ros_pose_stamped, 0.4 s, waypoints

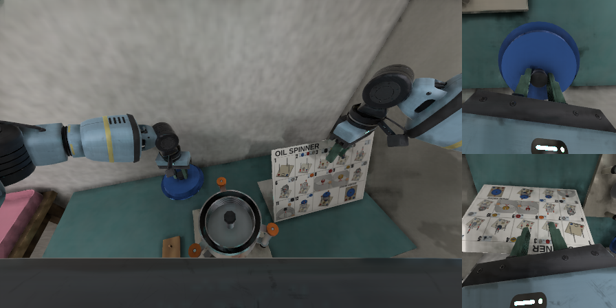R 457 -319 290, 0 0 -100, -50 87 0, 38. L 504 205 113, 0 0 -100, 2 100 0, 31. Base. Camera 143 0 637, 67 0 -74, 0 -100 0
right_pose: {position: {x: 0.4568, y: -0.3187, z: 0.2896}, orientation: {x: -0.258, y: 0.966, z: -0.001, w: 0.001}}
right_gripper: {position: 0.0382}
left_pose: {position: {x: 0.5037, y: 0.2054, z: 0.1128}, orientation: {x: 0.008, y: 1.000, z: -0.001, w: 0.000}}
left_gripper: {position: 0.0308}
base: {forward: 0.0000, left: 0.0000, turn_left: 0.000}

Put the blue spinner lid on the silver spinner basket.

right_pose: {position: {x: 0.4566, y: -0.3188, z: 0.2885}, orientation: {x: -0.258, y: 0.966, z: -0.001, w: 0.000}}
left_pose: {position: {x: 0.4602, y: 0.1630, z: 0.2474}, orientation: {x: 0.008, y: 1.000, z: -0.002, w: -0.001}}
left_gripper: {position: 0.0005}
